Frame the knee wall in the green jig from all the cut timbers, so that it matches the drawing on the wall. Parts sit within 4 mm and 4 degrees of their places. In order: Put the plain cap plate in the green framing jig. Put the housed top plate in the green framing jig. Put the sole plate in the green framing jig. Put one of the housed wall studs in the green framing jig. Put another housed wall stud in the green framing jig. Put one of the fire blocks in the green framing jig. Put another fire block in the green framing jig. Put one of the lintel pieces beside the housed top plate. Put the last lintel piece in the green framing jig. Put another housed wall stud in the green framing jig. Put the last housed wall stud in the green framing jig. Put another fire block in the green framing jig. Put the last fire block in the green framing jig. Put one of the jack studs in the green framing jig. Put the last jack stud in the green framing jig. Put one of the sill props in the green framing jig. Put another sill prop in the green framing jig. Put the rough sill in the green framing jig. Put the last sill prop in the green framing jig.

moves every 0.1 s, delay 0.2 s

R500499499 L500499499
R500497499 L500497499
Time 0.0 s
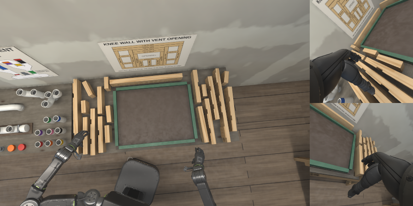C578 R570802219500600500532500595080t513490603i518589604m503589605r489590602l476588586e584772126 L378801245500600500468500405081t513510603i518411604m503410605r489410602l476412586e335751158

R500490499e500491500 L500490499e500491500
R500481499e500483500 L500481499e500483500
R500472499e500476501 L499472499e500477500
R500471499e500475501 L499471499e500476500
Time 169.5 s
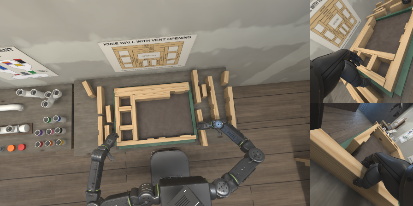C578 R598852269500600500401500486032t513515604i518560605m503560605r489560602l477560592e657777220 L431805243501600500459500409048t513491604i518430605m503431605r490430602l477428592e416768149

R500479499500496500500
R500468499500496500500t502537485i499480494l501497499
R500455499500497500500
R499447499e507480495
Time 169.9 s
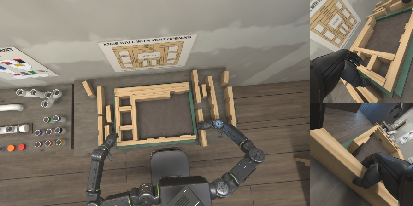C578 R598848269500600500402500483032t515516604i518560605m503560605r489560602l477559592e658775219 L431805243501600500459500409048t513491604i518430605m503431605r490430602l477428592e416768149

R500443499e506479496
R500445499t500537485
R501455499
R501468499
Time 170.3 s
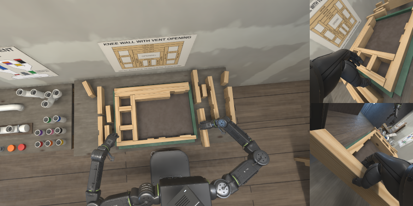C578 R597830269500600500402500481032t515516604i517561605m503560605r489559602l477558591e661769217 L431805243501600500459500409048t513491604i518430605m503431605r490430602l477428592e416768149

R501482499
Rt499537485
hold
hold
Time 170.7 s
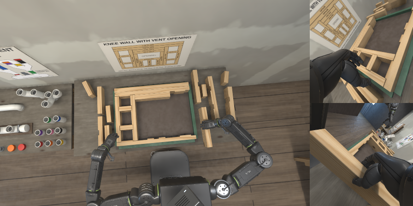C578 R598820269500600500402500481032t515516604i517561605m503560605r489559602l477558591e661767216 L431805243501600500459500409048t513491604i518430605m503431605r490430602l477428592e416768149

B501501500
B505507501
B512519502
Rt498537485r501497500 B520532502
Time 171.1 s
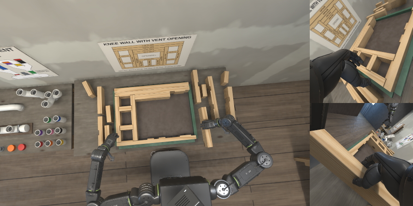C578 R597820269500600500402500481032t514516604i517560605m503560605r489559602l477558591e660767217 L431805243500600500459500409048t513491604i518430605m503431605r490430602l477428592e415768150

B526541503
B529545504
Rr500495499l501498500 B529545504
B526540503
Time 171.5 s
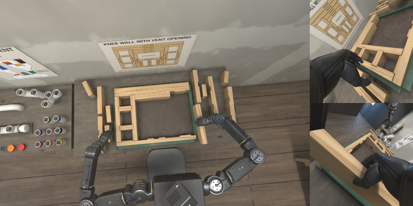C578 R581820278500600500402500480032t513516604i517560605m503560605r490560602l477559591e642767228 L414805251501600500460500408048t513491604i518430605m503431605r490430602l477428592e397768158

R504498497 B520531502
B511518502
hold
hold
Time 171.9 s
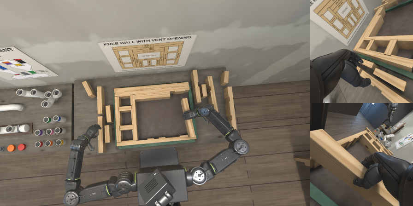C578 R562820288501600500402501479032t512516604i517560605m503560605r489560602l477560592e627767235 L396806259501600500461500408048t513491604i518430605m503431605r490430602l477428592e383768164

hold
hold
hold
hold
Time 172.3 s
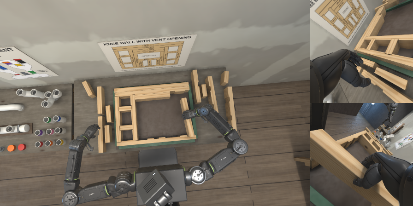C578 R563820287500600500402500479032t512516604i517560605m503560605r489560602l477560592e627767235 L397804258500600500461500408048t513491604i518430605m503431605r490430602l477428592e383768164

hold
hold
hold
hold
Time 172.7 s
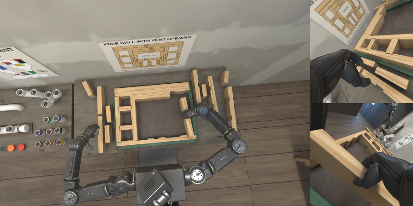C578 R562820288500600500402500479032t512516604i517560605m503560605r489560602l477560592e627767236 L396805259501600500461500408048t513491604i518430605m503431605r490430602l477428592e383768164

Rl500498500
hold
hold
R499498500500502500500
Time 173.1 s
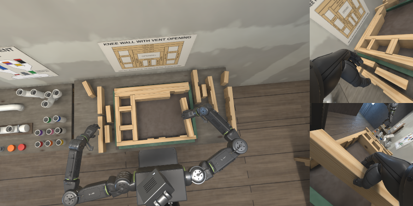C578 R562820288500600500402500479032t512516604i517560605m503560605r489560602l477560592e627767236 L396805259501600500461500408048t513491604i518430605m503431605r490430602l477428592e383768164

R496498502500505500500
R490498506500510501500
R485498510500516501500
R482498513501520502500
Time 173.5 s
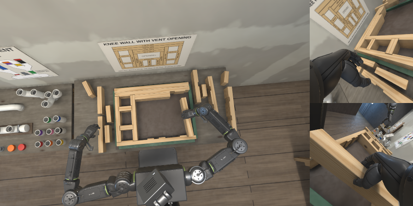C578 R562820288500600500402500481032t512516604i517560605m503560605r489560602l476560592e627767236 L397805258501600500461500408048t513491604i518430605m503431605r490430602l477428592e383768164

R480499514501522502500
R479498515501523502500
R479498515501523502500
R479497515501523502500
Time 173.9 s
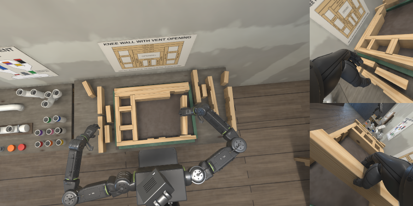C578 R556821292499600500400499502032t512516604i517560605m503560605r489560602l476560592e626767238 L396805259501600500461500408048t513491604i518430605m503431605r490430602l477428592e383768164

R480497515501523502500
R479497515501523502500
R479497515502524502500e491497512
R479497515502524502500e490494514
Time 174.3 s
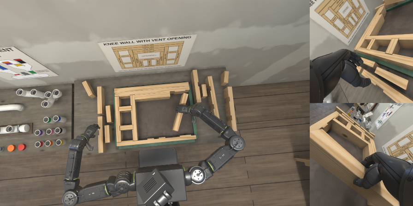C578 R548821299497600500406497533032t512516604i517560605m503560605r489560602l476560592e623767241 L396805259501600500461500408048t513491604i518430605m503431605r490430602l477428592e383768164

R479496514502523502500e488497515
R478497514502523501500e487500516
R478496515502523501500e485502517
R478497516502524501500e482504519
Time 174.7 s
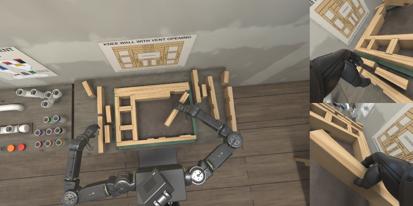C578 R541821304496600502419495558032t512516604i517560605m503560605r489560603l476560592e620766246 L396805258501600500461500408048t513491604i518430605m503431605r490430602l477428592e383768164

R478497516502523501500e478505521
R476497515503523502500e476508521
R473497514504523502500e473509522
R467497512506522502500e468510524
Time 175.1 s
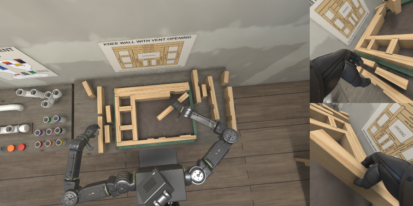C578 R534821309496600504435494576032t512516604i518560605m503560605r489560603l476560592e615768251 L396805259501600500461500408048t513491604i518430605m503431605r490430602l477428592e383768164

R461497510507522503500
R454499507509521504500
R448501505511521504500
R446502504512520503500
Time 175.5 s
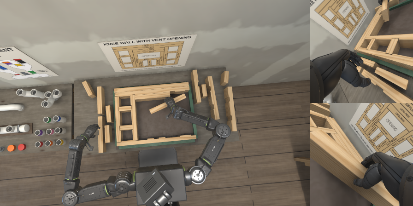C578 R521821315495599512461488591032t511516604i518560605m503560605r489560603l476560592e601773261 L396805258501600500461500408048t513491604i518430605m503431605r490430602l477428592e383768164

R447502503512519502500e437518520
R461501501509513502500e452512513
R479499500506507501500t502537485l500497500e471505507
hold
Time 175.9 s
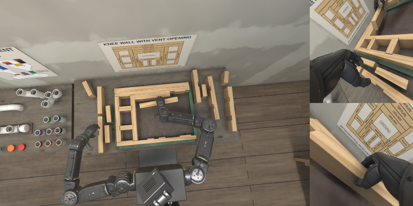C578 R503822317497597525483475595032t511516604i518560605m503560605r489560603l476560592e581779268 L396805259501600500461500408048t513491604i518430605m503431605r490430602l477428592e383768164

R500497499
hold
hold
R500496496500500501500
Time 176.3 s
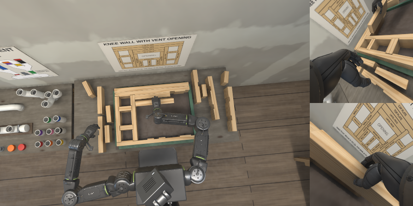C578 R499822317497596528487471595032t511516604i518560605m503560605r489560603l476560592e579780269 L396805258501600500461500408048t513491604i518430605m503431605r490430602l477428592e383768164

R501496494
R502508495
R502522497501500501500
R501533499
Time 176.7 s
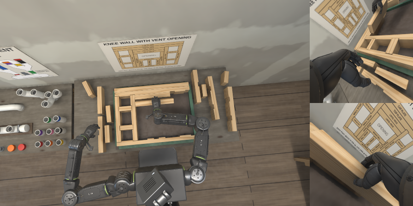C578 R499822317496596528487472595032t511516604i518560605m503560605r489560603l476560592e579780269 L396805259501600500461500408048t513491604i518430605m503431605r490430602l477428592e383768164

R501538499e495519495
R500538499e494518495
R500537498e493517495
R499531499e492515496
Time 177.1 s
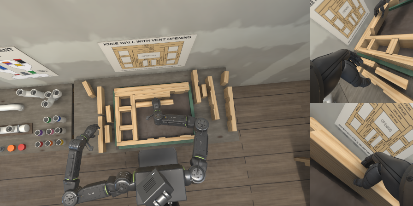C578 R499834317496596529488471595032t511516604i518560605m503560605r489560603l476560592e578787267 L396805259501600500461500408048t513491604i518430605m503431605r490430602l477428592e383768164

R500524502
R499514504t503537485l500496499
R499506505
R498500505
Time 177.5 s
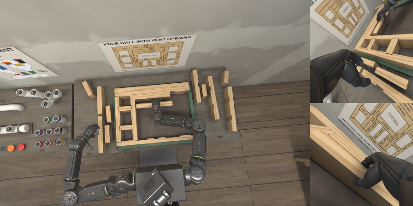C578 R499844317496596529488471595032t511516604i518560605m503560605r489560603l476560592e576791266 L396805258501600500461500408048t513491604i518430605m503431605r490430602l477428592e383768164

R499498506
R498498506
R498498506
R497498503
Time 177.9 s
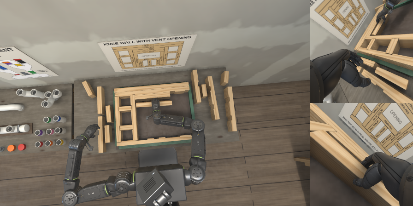C578 R498847319496596529488471595032t513516604i518560605m503560605r489560602l476558591e574792266 L396805259501600500461500408048t513491604i518430605m503431605r490430602l477428592e383768164

R495497500
R494498499
R495498499
R497500499
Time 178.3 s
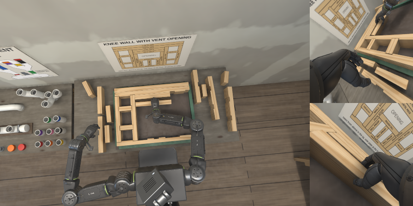C578 R496847321495596529487471595032t512516604i518560605m503560605r489560602l476559591e572792266 L396805259501600500461500408048t513491604i518430605m503431605r490430602l477428592e383768164

R498501498
hold
hold
R499500498m501490497l502496500
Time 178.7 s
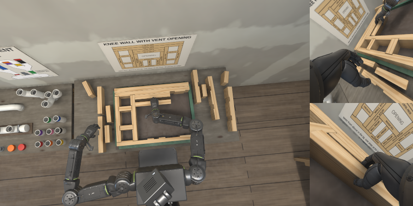C578 R496847321496596529488471595032t511516604i517560605m503560605r489560602l476559591e571792266 L397805259501600500461500408048t513491604i518430605m503431605r490430602l477428592e383768164

hold
hold
hold
R498499498t501520495i500490497m500495498r500497499l501498500
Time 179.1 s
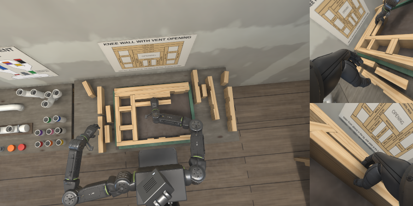C578 R496848321496596529488471595032t511516604i517560605m503560605r489560602l476559592e571793266 L396805259501600500461500408048t513491604i518430605m503431605r490430602l477428592e383768164

Rt501500500i500499500m500499500r500499500l500500499
Rt500499500i500501500m500501500r500501500l500501500
Rt501500500i500502500m500502500r500502500l500502500
Rt501500500i500502500m500503500r500503500l500503500
Rt501499500i500503500m500503500r500503500l500503500
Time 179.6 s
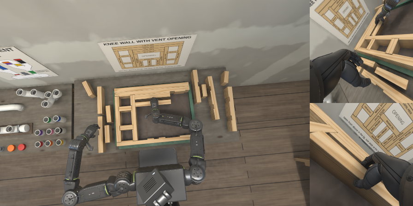C578 R495848321496596529488471595036t511512604i517561605m503561606r489561603l476560592e571793266 L396805258501600500461500408048t513491604i518430605m503431605r490430602l477428592e383768164

Rt501493500i500508500m500508500r500508500l500509500
Rt501494500l501510500
Rt501497500i500504500m500504500l501507500
Rt500501500
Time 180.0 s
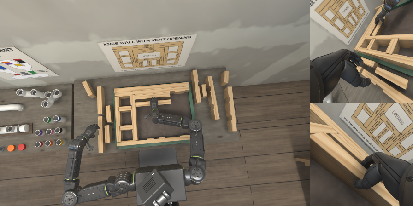C578 R495848321495596529488471595046t512509604i517568605m503568606r489567603l476567592e571793266 L396805258501600500461500408048t513491604i518430605m503431605r490430602l477428592e383768164

R501498499
R501497499t500501500
R501495498501500500500r501500500
R502492496503500500500
